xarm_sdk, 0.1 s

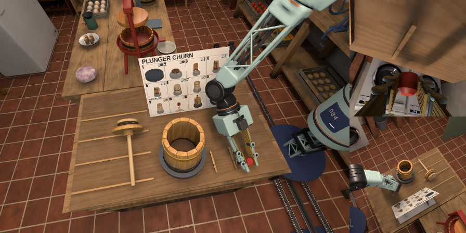R 688 159 895, -29 73 -63, -93 -36 0, 35. Camera 1009 292 1593, -6 -50 -86, -99 16 -2
arm.set_servo_cartesian([688.0, 158.8, 895.0, 179.8, 51.3, -68.8])
arm.set_gripper_position(170)

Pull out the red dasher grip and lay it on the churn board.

arm.set_servo_cartesian([685.3, 156.6, 874.1, 180.2, 52.8, -67.9])
arm.set_gripper_position(0)
